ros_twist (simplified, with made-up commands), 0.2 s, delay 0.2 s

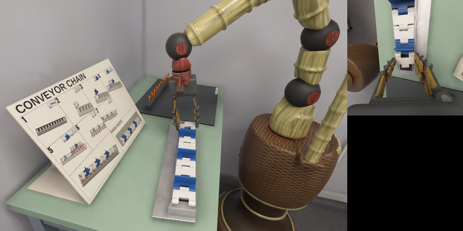R 443 279 80, -19 -5 -98, 95 23 -19, 57. Camera 310 915 485, 24 -83 -51, -95 -32 6

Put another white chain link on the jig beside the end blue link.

twist: {linear: {x: -0.004, y: -0.002, z: -0.006}, angular: {x: 0.07, y: -0.22, z: 0.00}}
gripper: {position: 0.044}
